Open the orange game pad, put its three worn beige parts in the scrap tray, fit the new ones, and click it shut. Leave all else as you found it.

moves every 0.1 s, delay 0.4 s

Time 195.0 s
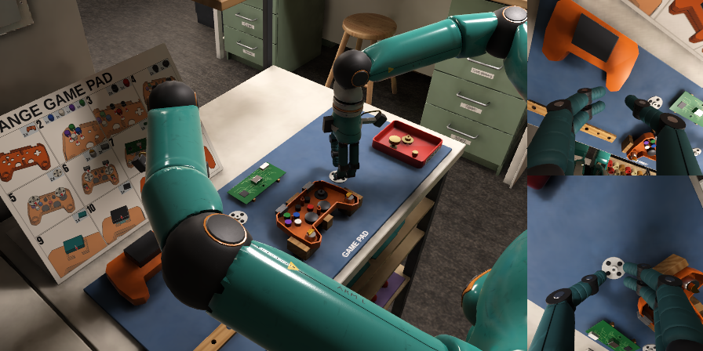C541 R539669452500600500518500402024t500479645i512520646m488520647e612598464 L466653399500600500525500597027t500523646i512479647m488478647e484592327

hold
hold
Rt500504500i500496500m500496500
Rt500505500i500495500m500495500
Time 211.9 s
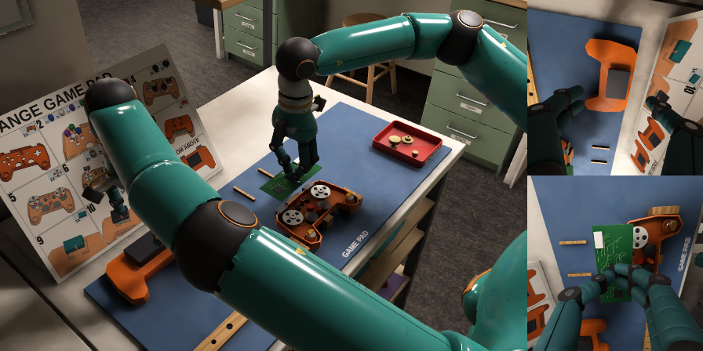C541 R514652429500600501576501435000t500492645i512507646m488507647e584593450 L445649395500600500421500561088t500553646i512448647m488448647e486594333

R500510499
hold
hold
R499500500
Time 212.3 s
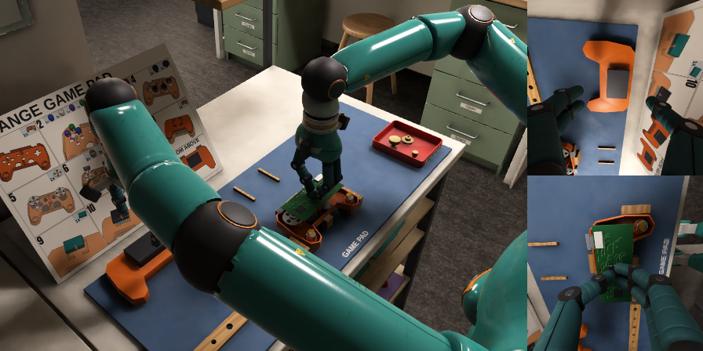C541 R522656421500600501576501435000t500492645i512507646m488507647e589593454 L445649395500600500424500565088t500553646i512448647m488448647e486594332

hold
hold
hold
hold
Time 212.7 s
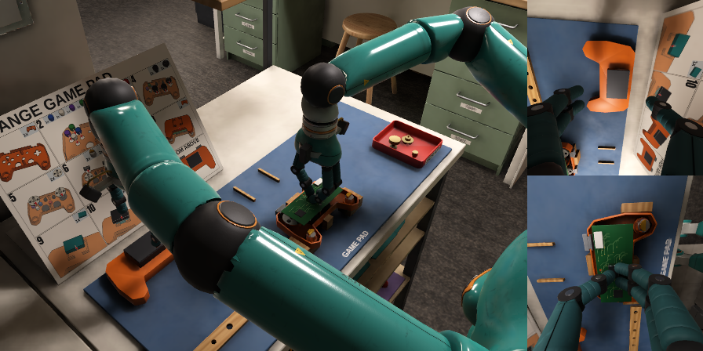C541 R522658421500600501576500435000t500492645i512507646m488507647e589593454 L445649395500600500424500565088t500553646i512448647m488448647e486594332

R500503500
R500506500499499500500
R499507500
R499505501500500500500
R499502500
hold
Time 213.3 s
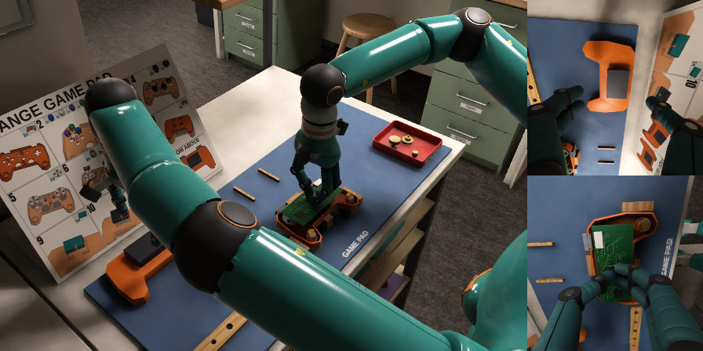C541 R522659421500600500576500435000t500492645i512507646m488507647e589594454 L445649395500600500424500565088t500553646i512448647m488448647e486594332

hold
Rm500497499 L500508500
Rt500501499i500501500m500499499 L500516500
Rt500498500i500503501m500502500 L500520500
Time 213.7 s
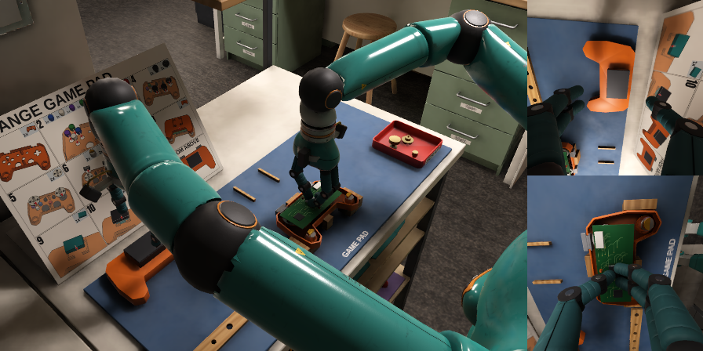C541 R521661421500600500577500436000t500492645i512507645m488507647e588595454 L445649395500600500424500565088t500553646i512448647m488448647e486594332

R500500500t500495500i500505501m500505500 L500520500
R500494500i500506501 L500516500
R500486502 L500511499
R505480508i500503501 L500505499
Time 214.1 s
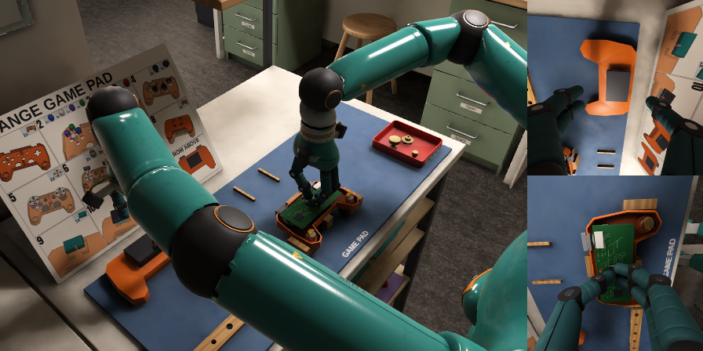C541 R521661421500600500576500436000t500492645i512507645m488507647e588595454 L445653395500600500424500565088t500553646i512448647m488448647e486595332

R513479517i500501500
R522485529
R530493538500501500500i500499500
R534498541
